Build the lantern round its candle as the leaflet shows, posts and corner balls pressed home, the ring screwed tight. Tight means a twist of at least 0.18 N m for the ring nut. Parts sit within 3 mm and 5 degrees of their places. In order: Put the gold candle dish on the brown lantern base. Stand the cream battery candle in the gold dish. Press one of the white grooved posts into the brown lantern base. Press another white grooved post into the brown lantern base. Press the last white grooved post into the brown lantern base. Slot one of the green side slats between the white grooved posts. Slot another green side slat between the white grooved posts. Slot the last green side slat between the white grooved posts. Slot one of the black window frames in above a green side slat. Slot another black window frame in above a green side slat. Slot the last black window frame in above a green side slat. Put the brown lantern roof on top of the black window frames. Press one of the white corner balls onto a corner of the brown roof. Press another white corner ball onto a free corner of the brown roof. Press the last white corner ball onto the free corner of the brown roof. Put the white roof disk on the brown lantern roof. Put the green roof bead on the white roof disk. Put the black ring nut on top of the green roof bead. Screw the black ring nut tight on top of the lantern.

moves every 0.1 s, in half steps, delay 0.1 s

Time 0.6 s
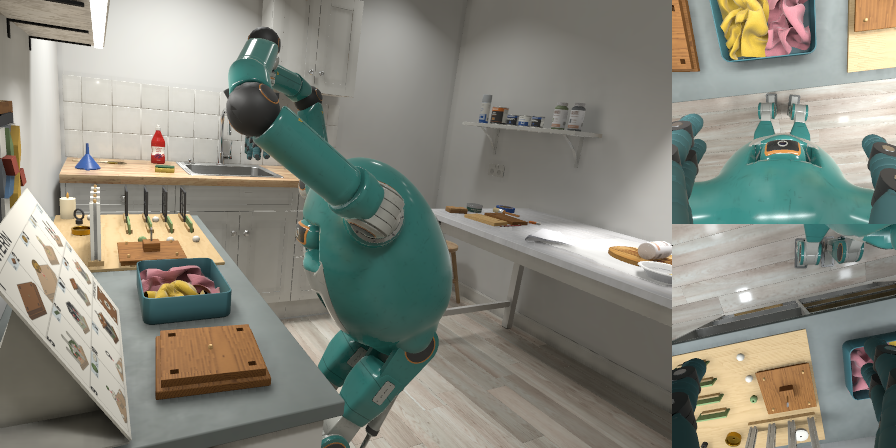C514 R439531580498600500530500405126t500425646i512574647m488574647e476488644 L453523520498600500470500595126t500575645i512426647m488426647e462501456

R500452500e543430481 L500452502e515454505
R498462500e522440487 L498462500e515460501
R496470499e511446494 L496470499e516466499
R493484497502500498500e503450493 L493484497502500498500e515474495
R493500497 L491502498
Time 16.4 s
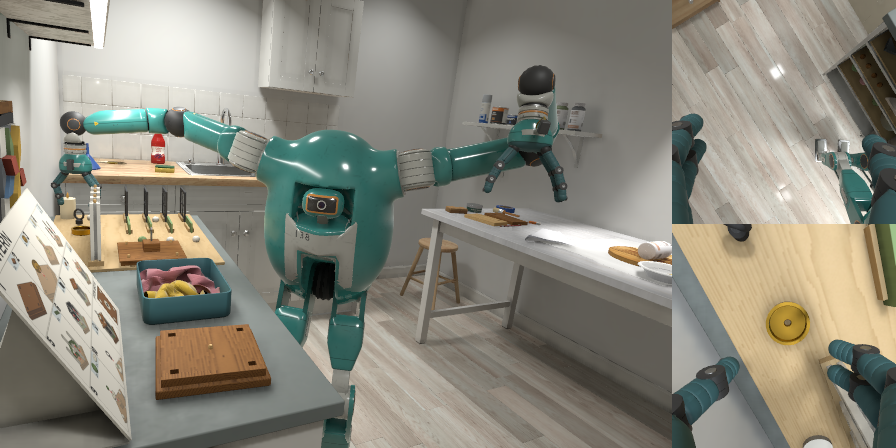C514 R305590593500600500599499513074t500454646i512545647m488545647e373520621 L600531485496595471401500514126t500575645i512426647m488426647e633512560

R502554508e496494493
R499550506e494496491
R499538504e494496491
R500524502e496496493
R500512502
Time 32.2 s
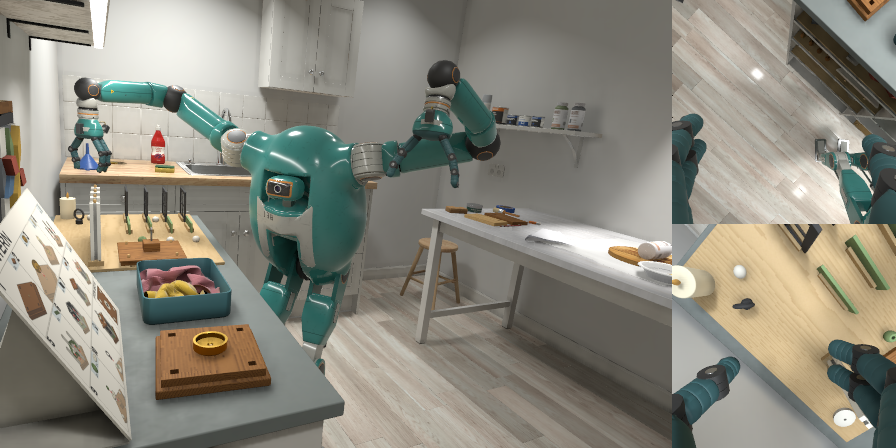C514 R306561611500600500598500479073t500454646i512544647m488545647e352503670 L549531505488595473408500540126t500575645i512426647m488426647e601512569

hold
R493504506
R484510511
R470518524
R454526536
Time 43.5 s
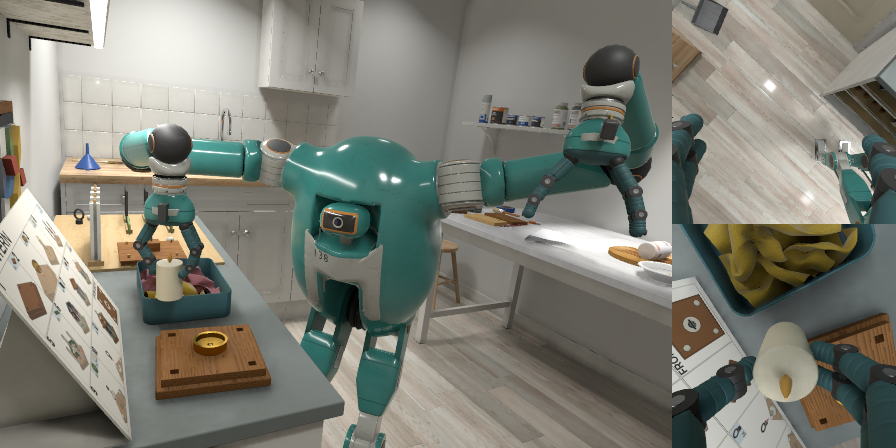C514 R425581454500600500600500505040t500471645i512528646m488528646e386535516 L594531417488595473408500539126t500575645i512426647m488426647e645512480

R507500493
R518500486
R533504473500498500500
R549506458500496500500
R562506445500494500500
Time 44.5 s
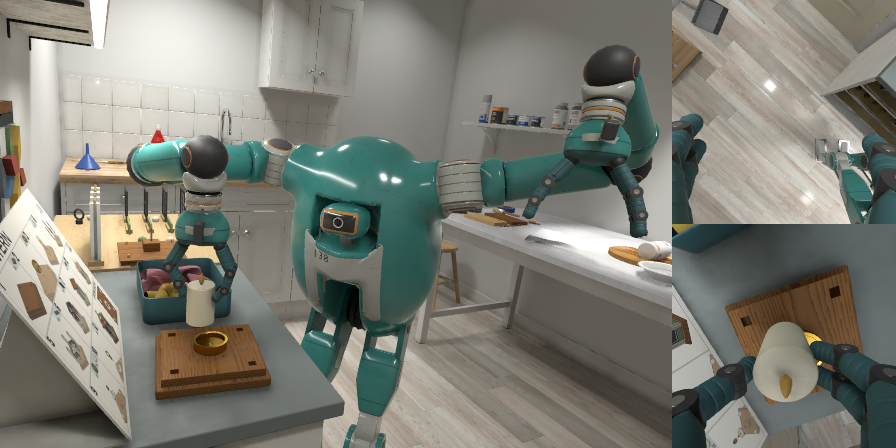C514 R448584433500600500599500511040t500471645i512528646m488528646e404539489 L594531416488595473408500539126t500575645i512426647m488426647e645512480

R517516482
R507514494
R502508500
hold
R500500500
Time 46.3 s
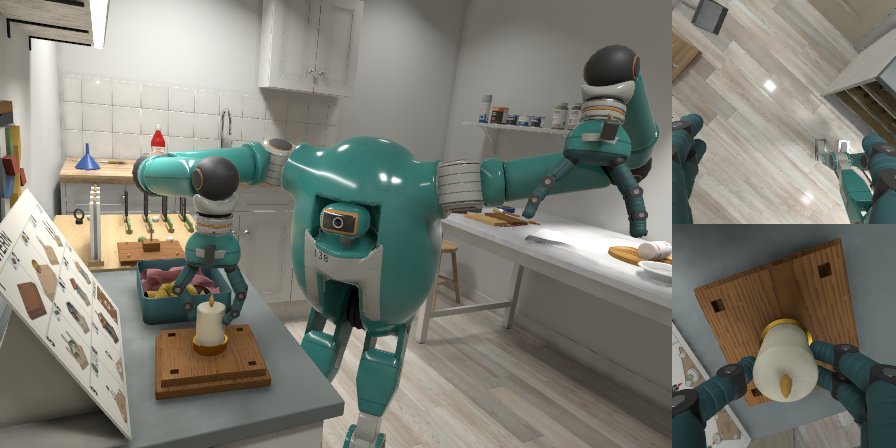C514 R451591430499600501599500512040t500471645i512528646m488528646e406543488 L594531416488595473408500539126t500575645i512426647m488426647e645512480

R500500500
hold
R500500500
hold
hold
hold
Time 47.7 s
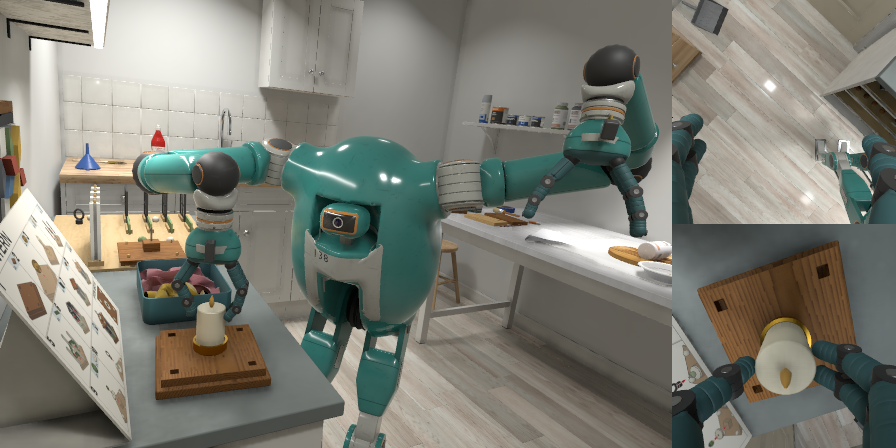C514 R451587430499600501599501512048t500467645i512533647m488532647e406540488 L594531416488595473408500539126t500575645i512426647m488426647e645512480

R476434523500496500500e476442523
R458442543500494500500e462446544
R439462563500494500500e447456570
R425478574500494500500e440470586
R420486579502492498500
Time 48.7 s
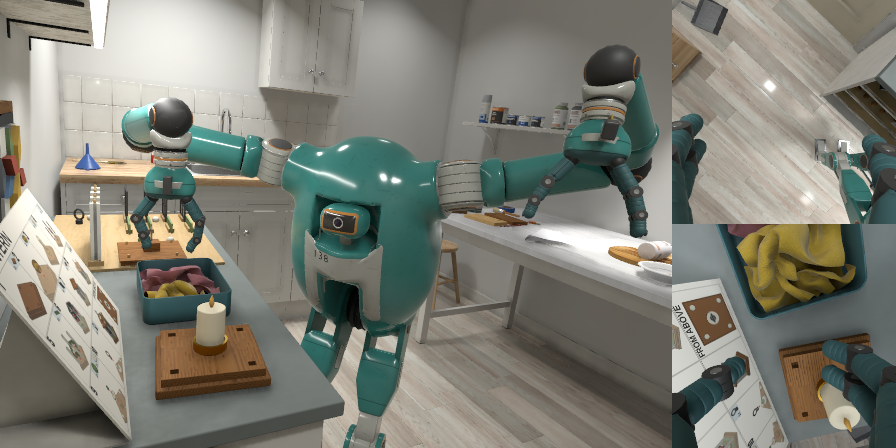C514 R419569463500600500597500523063t500459645i512539647m488539647e383523531 L594531416488595473408500539126t500575645i512426647m488426647e645512480

R420488577500494500500
R422486579502494502500
R422486579502492502500
R424486579500492500500
R422488579500492500500
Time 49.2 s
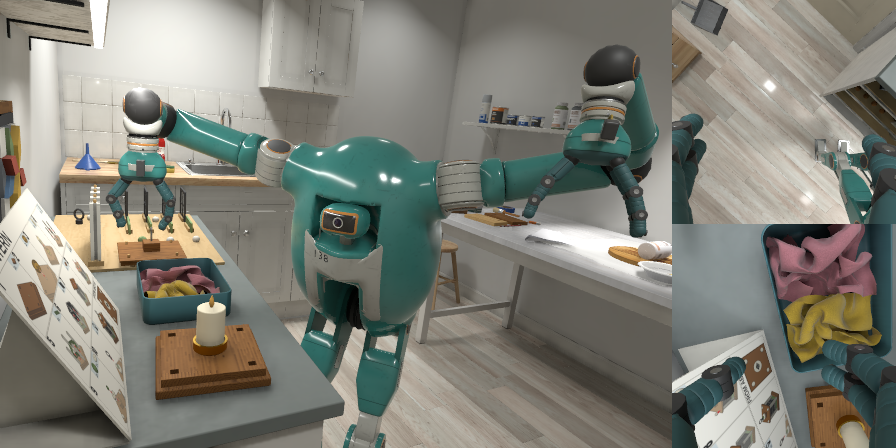C514 R397566485500600500595500530063t500459645i512539647m488539647e385514561 L594531416488595473408500539126t500575645i512426647m488426647e645512480

R422490579500492500500
R420490579500492500500
R420488579500492500500
R420488579502492502500
R420486579500492502500
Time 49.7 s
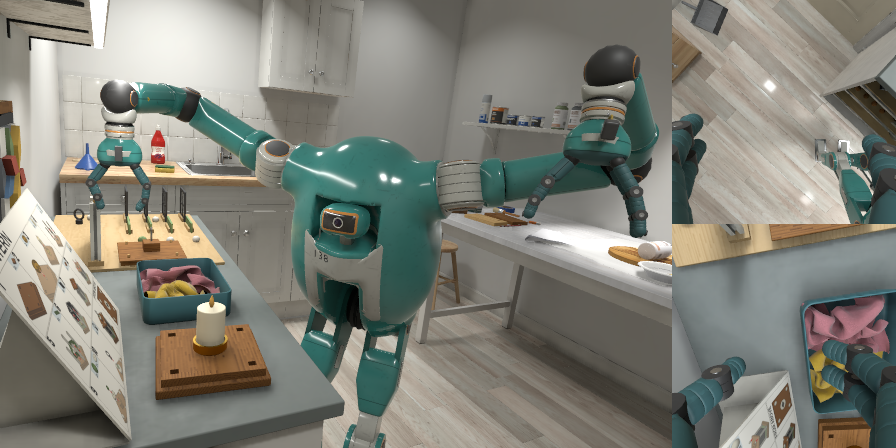C514 R376563507500600500593500537063t500459645i512539647m488539647e396504580 L594531416488595473408500539126t500575645i512426647m488426647e645512480

R420488577500492500500e526488536
R422488577500492500500e518496527
R427490572500492502500
R435492564502494502500
R453502548502496502500
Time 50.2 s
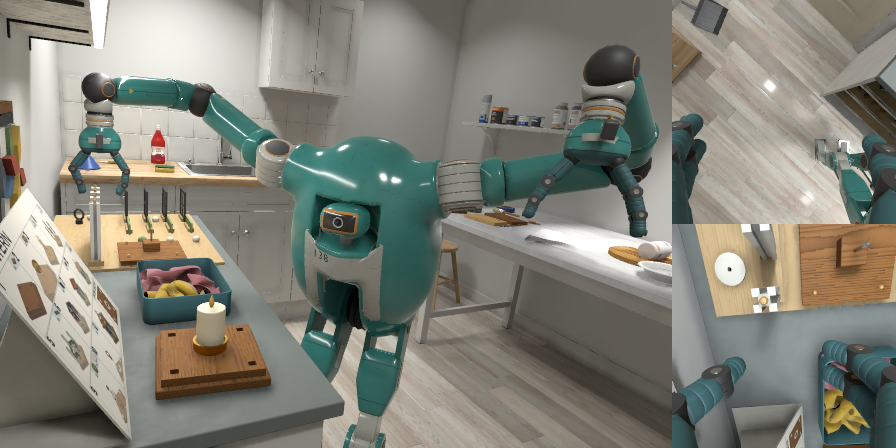C514 R353559529500600500590500544063t500459645i512539647m488539647e401501587 L594531416488595473408500539126t500575645i512426647m488426647e645512480

R469514531
R485520515500498500500
R496520503
R502512500
hold
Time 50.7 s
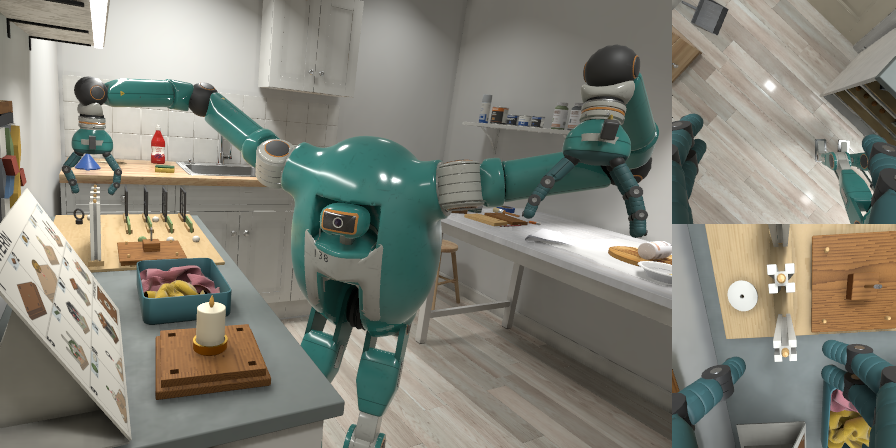C514 R349563533500600500589500545063t500459645i512539647m488539647e401501587 L594531416488595473408500539126t500575645i512426647m488426647e645512480

hold
R500506498t500504500i500496500m500496500
R500516498t500507500i500494500m500494500
R500528498t500505500i500496500m500496500
R500534500i500497500m500497500
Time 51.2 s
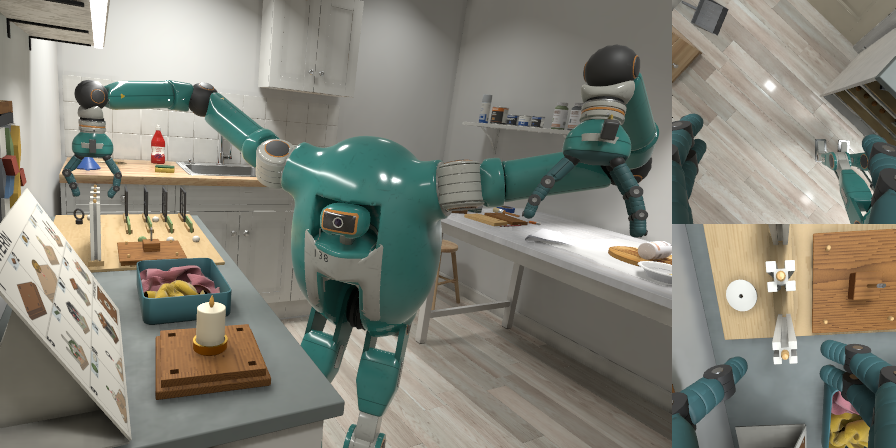C514 R349566533500600500589500545055t500463645i512536647m488536647e401502586 L594531416488595473408500539126t500575645i512426647m488426647e645512480

R500538500t500505500i500495500m500495500
R500536500i500495500m500495500
R500530502t500505500i500495500m500495500
R500518502t500505499i500495499m500495499
R502508500t500501500i500498500m500498500
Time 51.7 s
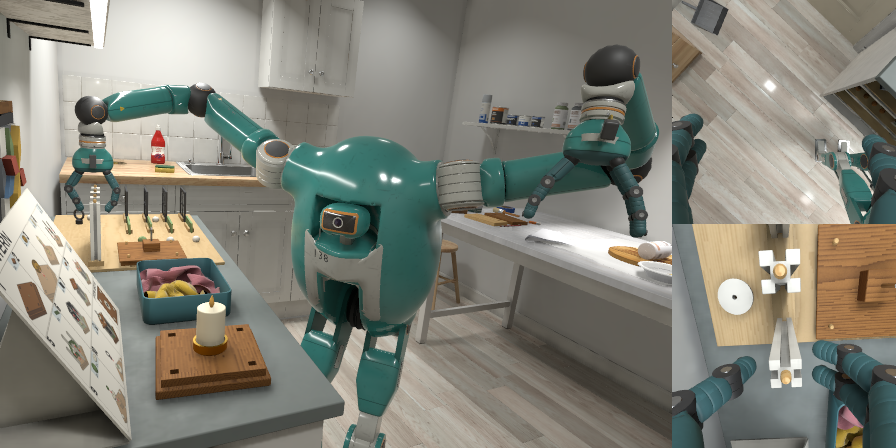C514 R349575533500600500589500545044t500469645i512530647m488530647e400502586 L594531416488595473408500539126t500575645i512426647m488426647e645512480

hold
R500500500
hold
Rt500504500i500496500m500496500
Ri500495500m500495500
Rt500504500i500495500m500495500
Rt500504500i500495500m500495500
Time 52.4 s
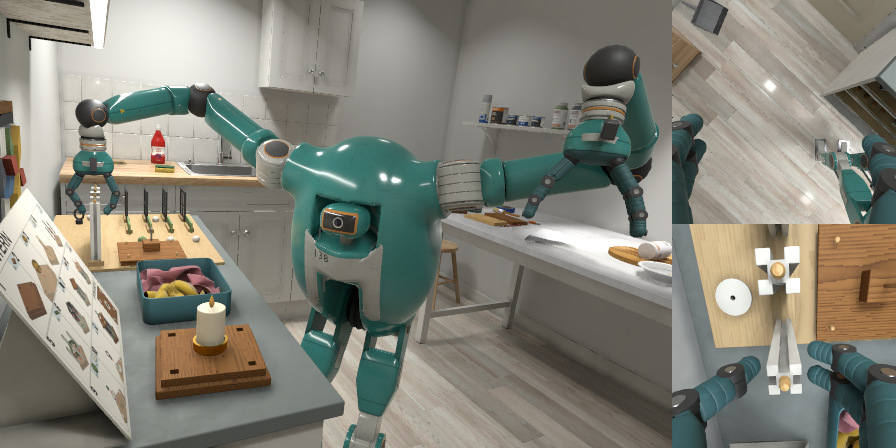C514 R349575533500600500589500545035t500473645i512526647m488525647e400502586 L594531416488595473408500539126t500575645i512426647m488426647e645512480

Rt500504500i500495500m500495500
Rt500504500i500495500m500495500
Rt500504500i500495500m500495500
Rt500504500i500495500m500495500
Rt500504500i500495500m500495500
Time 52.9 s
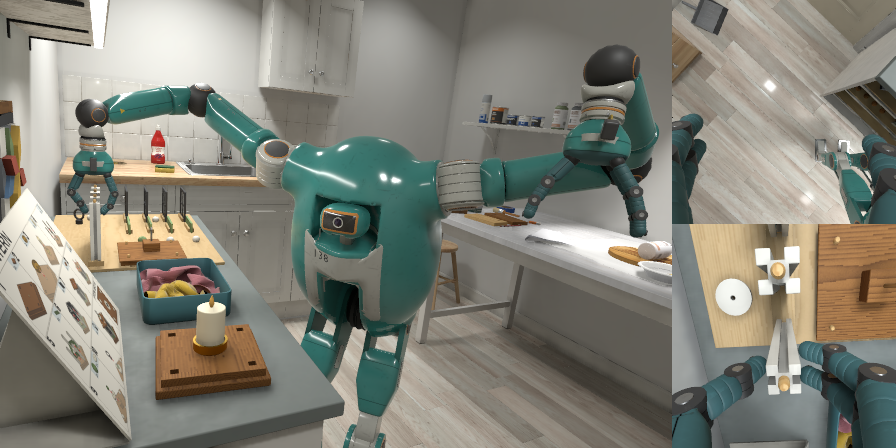C514 R349575533500600500589500545022t500479645i512518647m488518647e400502586 L594531416488595473408500539126t500575645i512426647m488426647e645512480

Rt500499500i500498500m500498500
Rt500508497i500493497m500493497
Rt500518493i500487495m500487495
Rt500525488i500482492m500482492
Rt500524489
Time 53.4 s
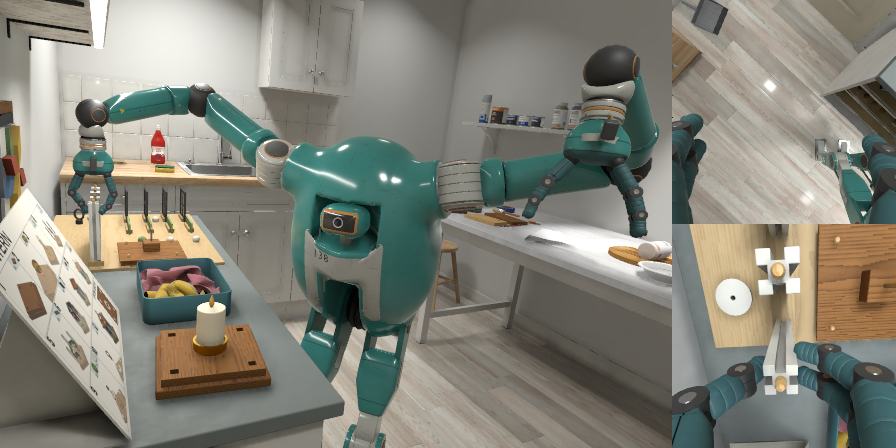C514 R349575533500600500589500545017t500481645i512516646m488516646e400502586 L594531416488595473408500539126t500575645i512426647m488426647e645512480

Ri500482492
R500490500m500482493
R500480498
R507464493e503502505
R517454482e501504506
R534456456
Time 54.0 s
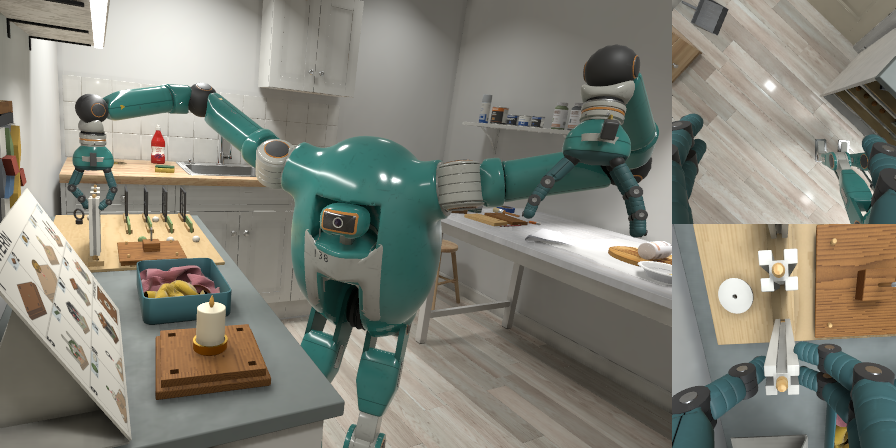C514 R350570532500600500589500545017t500481645i512516646m488516646e401502587 L594531416488595473408500539126t500575645i512426647m488426647e645512480

R552468432500502500500
R561478418
R566480413500502500500
R568480411
R570478410500502498500
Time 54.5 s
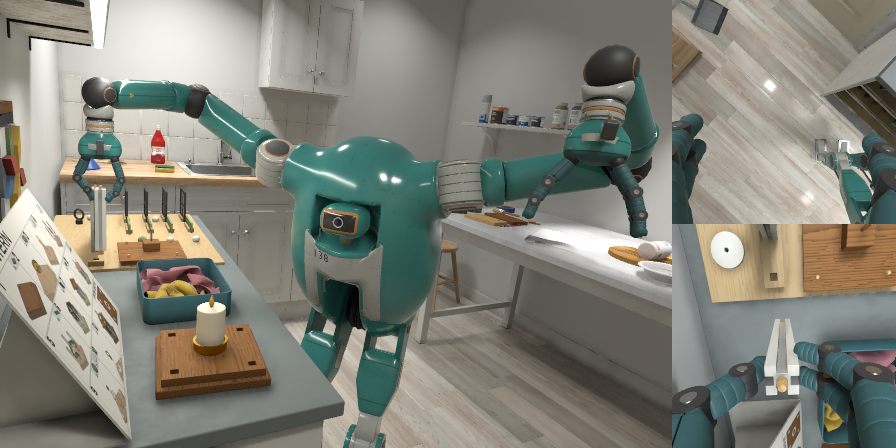C514 R365562512499600500590501544017t500481645i512516646m488516646e395505579 L594531416488595473408500539126t500575645i512426647m488426647e645512480

R570478410
R570478410500502498500
R567480409502504498500
R569482407e467536398
R569488407500502500500
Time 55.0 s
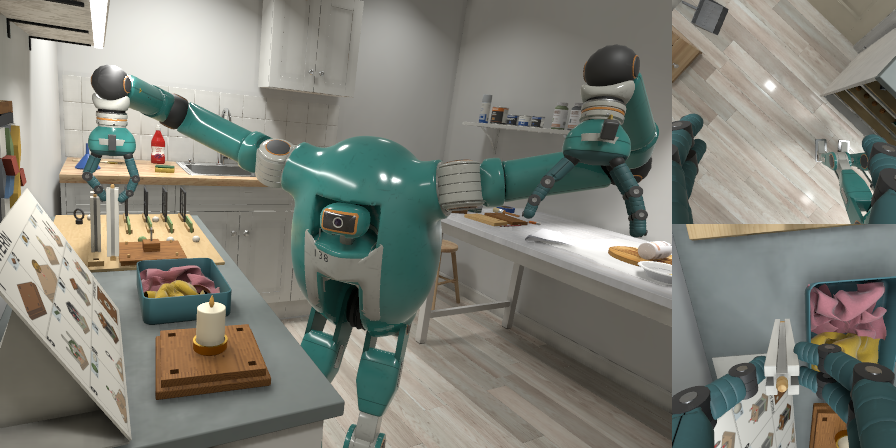C514 R384556487501600501591499542017t500481645i512516646m488515646e385514557 L594531416488595473408500539126t500575645i512426647m488426647e645512480

R569492407
R569502408500502498500
R570506410500502498500
R569510408500502500500e516504399
R569510408500502500500e525494403
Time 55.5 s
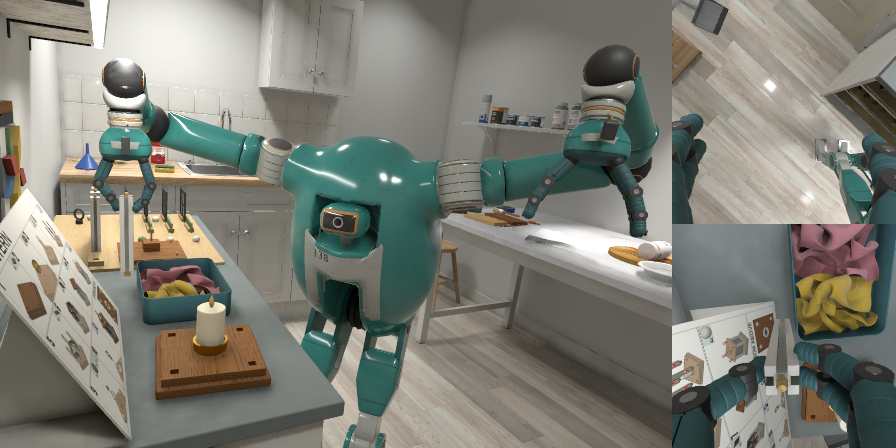C514 R403555462501600501592498540017t500482645i512516646m488515646e385520527 L594531416488595473408500539126t500575645i512426647m488426647e645512480

R571510408500502498500e534490403
R571510408e541488408
R569510408498502500500
R569510408498504500500
R570512410
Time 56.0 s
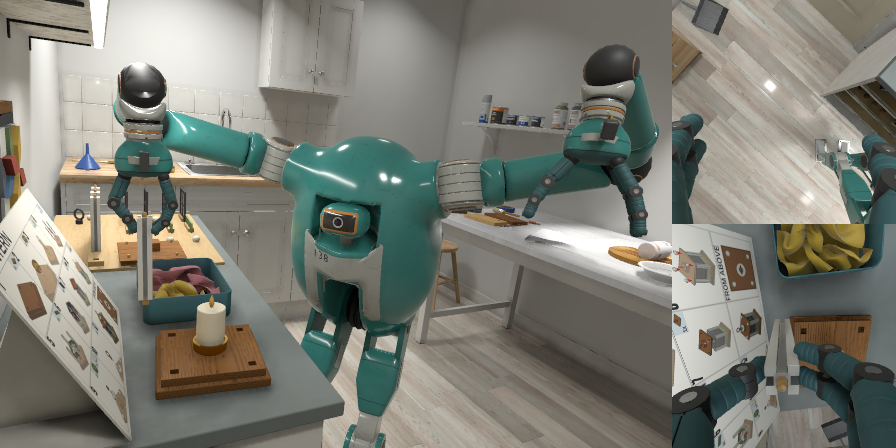C514 R422558437502600502592498538017t500482645i512516646m488515646e397518501 L594531416488595473408500539126t500575645i512426647m488426647e645512480

R568510413498502500500
R565510418
R560508425498502500500
R545516442
R531526459
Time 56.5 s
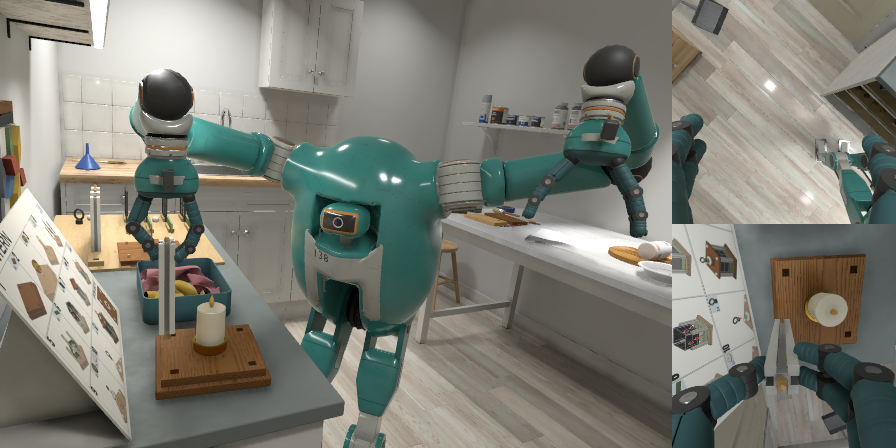C514 R441562413502600501593498536017t500482645i512516646m488515646e416519481 L594531416488595473408500539126t500575645i512426647m488426647e645512480

R514526481
R505520493t500517493i500486495m500487495
R500510500500500498500t500516494i500487495m500488495
R500506500
R500502500
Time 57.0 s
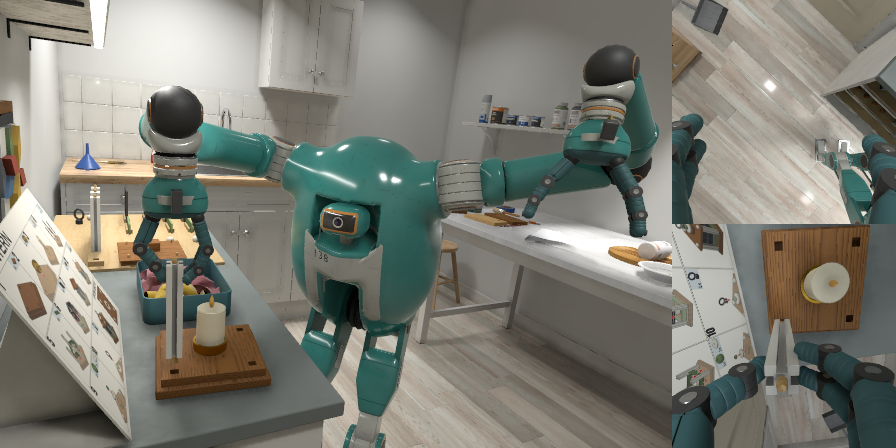C514 R443566410502600501593497536018t500481645i512516646m488516646e418522479 L594531416488595473408500539126t500575645i512426647m488426647e645512480

hold
hold
hold
R502500502499496504500
R504502501499494506500
R504506501
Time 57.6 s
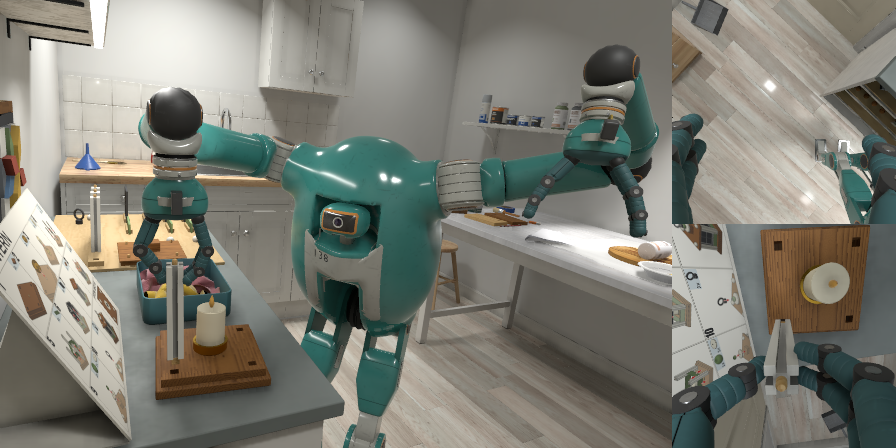C514 R443566411500600501593499538018t500481645i512516646m488515646e418521479 L594531416488595473408500539126t500575645i512426647m488426647e645512480

R502510500
R498512500
R498510500
R500510500
R500510498
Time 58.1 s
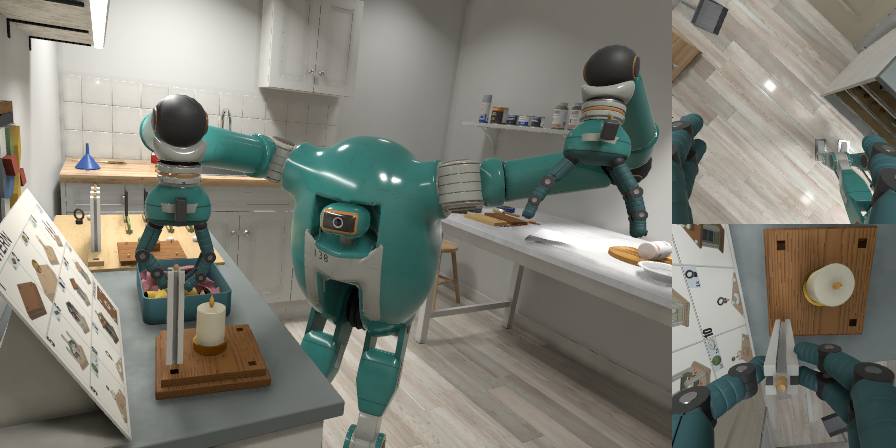C514 R443569411500600501592500538018t500481645i512516646m488515646e417523479 L594531416488595473408500539126t500575645i512426647m488426647e645512480

R500510500
R500510500
R500510500
R500510500
R500510500
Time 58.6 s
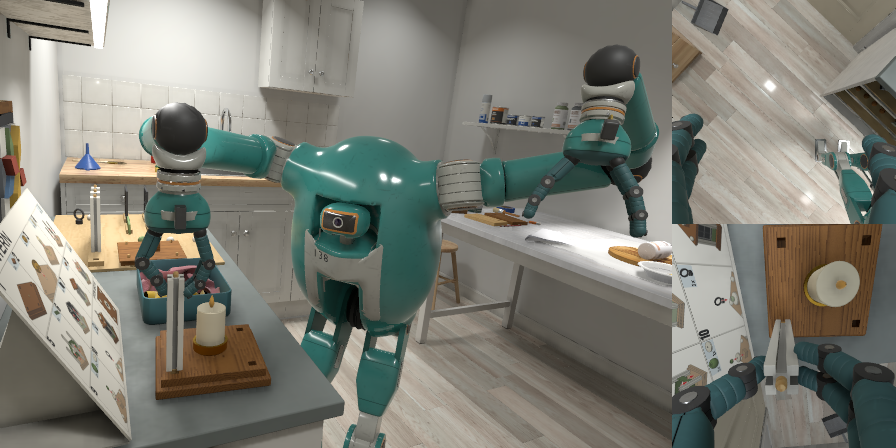C514 R443572410500600501592500538018t500481645i512516646m488515646e417524479 L594531416488595473408500539126t500575645i512426647m488426647e645512480

R500510500
R500510500
R500512500t500518493i500486495
R500514500t500520492i500484494m500486495
R498518500t500522490i500482493m500484494
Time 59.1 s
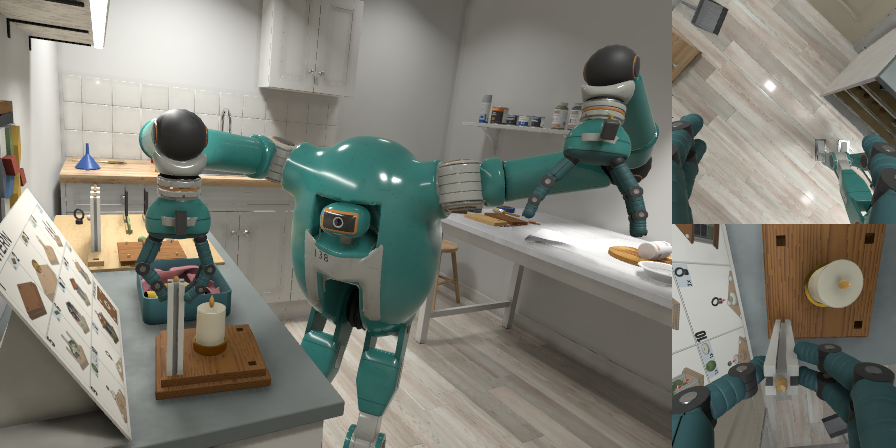C514 R443573411500600500592500539018t500481645i512516646m488515646e417525479 L594531417488595473408500539126t500575645i512426647m488426647e645512480

R500500498500500500500t500523489m500483493
R500500500
Ri500481492
hold
hold
